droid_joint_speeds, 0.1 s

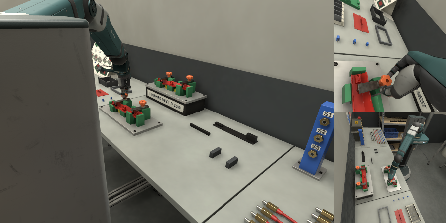R joints 39 66 59 19 0, 650 -464 74, 0 0 -100, 78 -63 0, 14, tips 15 25 125, 15 65 125, 7 44 72. Torso joints 736. Base. Camera -302 -76 445, 75 -51 -42, -55 -84 3

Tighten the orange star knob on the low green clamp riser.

[0.00, 0.01, -0.01, 0.00, 0.00, 0.78, 0.005, -0.016, 0.000, 0.002, 0.024, 0.000, 0.000, 0.000, 0.000, 0.000, 0.000, 0.000, 0.00]
